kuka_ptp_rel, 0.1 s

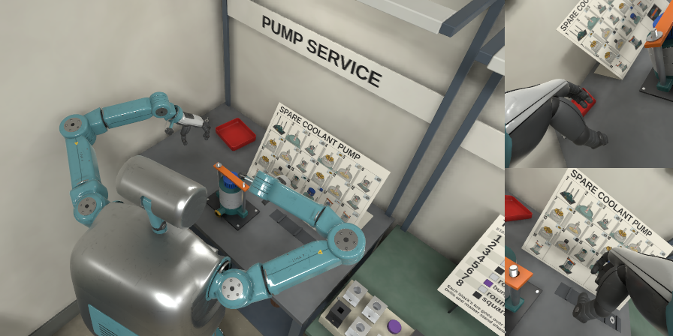R joints 130 48 -99 132 -107 88 -75, 482 -168 180, 5 13 -99, 94 -33 1, 29, tips 16 17 107, 16 77 107, 6 44 74. L joints 121 55 -97 100 95 -59 10, 582 223 173, 1 0 -100, -81 59 -1, 66, tips 15 -6 125, 24 -87 125, 7 -87 125. Torso joints 201. Base. Camera -255 -453 1240, 58 30 -76, 48 -88 3

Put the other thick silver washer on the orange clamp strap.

R: PTP_REL {A1 -1.30, A2 5.34, A3 -0.83, A4 1.36, A5 -2.07, A6 -2.56, A7 -4.67}
R: GRIP(29.3)
L: PTP_REL {A1 0.00, A2 0.06, A3 0.01, A4 0.03, A5 0.01, A6 0.01, A7 -0.02}
L: GRIP(66.5)
